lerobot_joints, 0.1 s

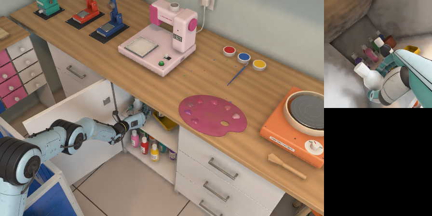R joints -109 41 76 30 23 -45 67, -6 845 79, -62 73 -29, 76 65 0, 47, tips 18 23 149, 25 87 150, 5 87 150, -15 84 145, -33 85 130. Camera 802 67 1365, -41 50 -76, 77 63 0
{"j1.pos": -108.9, "j2.pos": 41.1, "j3.pos": 75.8, "j4.pos": 30.2, "j5.pos": 23.1, "j6.pos": -45.4, "j7.pos": 66.9, "grip.pos": 41, "thumb_x.pos": 18.1, "thumb_y.pos": 22.5, "thumb_z.pos": 148.7, "index_x.pos": 25.1, "index_y.pos": 86.7, "index_z.pos": 149.5, "middle_x.pos": 4.8, "middle_y.pos": 87.1, "middle_z.pos": 149.6, "ring_x.pos": -15.2, "ring_y.pos": 84.3, "ring_z.pos": 144.9, "little_x.pos": -32.6, "little_y.pos": 85.2, "little_z.pos": 129.7}

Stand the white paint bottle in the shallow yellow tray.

{"j1.pos": -108.9, "j2.pos": 41.2, "j3.pos": 75.8, "j4.pos": 30.2, "j5.pos": 23.1, "j6.pos": -45.4, "j7.pos": 66.9, "grip.pos": 27, "thumb_x.pos": 19.1, "thumb_y.pos": 37.5, "thumb_z.pos": 145.7, "index_x.pos": 25.1, "index_y.pos": 78.7, "index_z.pos": 148.5, "middle_x.pos": 4.8, "middle_y.pos": 83.1, "middle_z.pos": 148.6, "ring_x.pos": -15.2, "ring_y.pos": 82.3, "ring_z.pos": 143.9, "little_x.pos": -32.5, "little_y.pos": 84.7, "little_z.pos": 129.7}
